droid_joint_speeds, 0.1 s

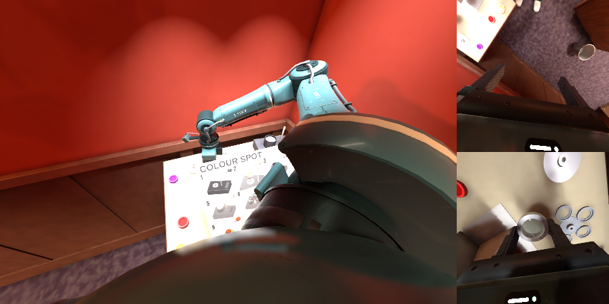R joints 99 67 -122 111 -96 67 3, 393 -331 113, -1 0 -100, 66 -75 0, 59. L joints 128 35 -94 86 -59 108 -124, 435 165 491, 0 0 -100, 0 100 0, 110. Torso joints 507. Base. Head -50 44. Camera 82 -63 589, 46 -55 -70, -77 -64 0

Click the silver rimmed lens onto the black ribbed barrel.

[0.12, 0.70, 0.06, -0.05, 0.01, 0.22, -0.73, 0.55, 0.00, 0.00, 0.00, 0.00, 0.00, 0.00, 0.01, 0.00, -0.001, 0.000, 0.000, 0.00, 0.00, 0.00]
